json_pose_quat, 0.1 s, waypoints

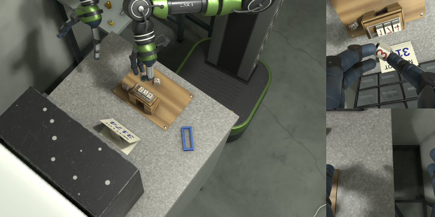R 532 -373 170, 63 -8 -78, -5 -100 6, 126, tips 0 -75 146, 12 74 147, -12 74 147. L 532 -123 201, 20 -5 -98, 48 88 5, 13, tips 0 17 145, 12 -14 147, -12 -13 146. Camera 1011 249 1324, -34 -21 -92, -52 86 0
{"right": {"position": [0.532, -0.373, 0.170], "rotation": [0.036, 0.942, -0.016, 0.332], "gripper": 0.126, "thumb": [0.000, -0.075, 0.146], "index": [0.012, 0.074, 0.147], "middle": [-0.012, 0.074, 0.147]}, "left": {"position": [0.532, -0.123, 0.201], "rotation": [0.105, 0.250, 0.963, 0.000], "gripper": 0.013, "thumb": [0.000, 0.017, 0.145], "index": [0.012, -0.014, 0.147], "middle": [-0.012, -0.013, 0.146]}}

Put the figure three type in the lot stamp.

{"right": {"position": [0.532, -0.374, 0.170], "rotation": [0.037, 0.942, -0.011, 0.335]}, "left": {"position": [0.540, -0.145, 0.190], "rotation": [0.086, 0.381, 0.920, 0.042], "gripper": 0.011, "thumb": [0.000, 0.016, 0.144], "index": [0.012, -0.013, 0.146]}}
